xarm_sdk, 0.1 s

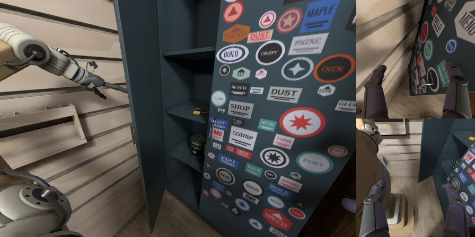R 274 -58 1076, 5 84 -53, 100 -8 -3, 126, tips 0 -74 146, 0 74 147. L 366 665 1136, 79 21 -58, 40 -89 23, 126, tips 0 75 146, 0 -74 147. Camera 111 60 1245, 72 59 -38, 63 -77 0
right.set_servo_cartesian([274.0, -57.6, 1075.6, -176.7, -57.7, 82.5])
right.set_gripper_position(850)
right.move_thumb(0.0, -74.4, 146.1)
right.move_index(0.0, 73.6, 146.7)
left.set_servo_cartesian([366.1, 665.1, 1136.4, 158.5, -51.6, 41.7])
left.set_gripper_position(850)
left.move_thumb(0.0, 74.5, 146.0)
left.move_index(0.0, -74.0, 146.6)

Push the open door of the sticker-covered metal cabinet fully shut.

right.set_servo_cartesian([273.9, -57.5, 1075.7, -176.8, -57.7, 82.6])
left.set_servo_cartesian([374.2, 653.9, 1135.0, 158.0, -51.5, 41.3])
left.move_index(0.0, -74.1, 146.5)
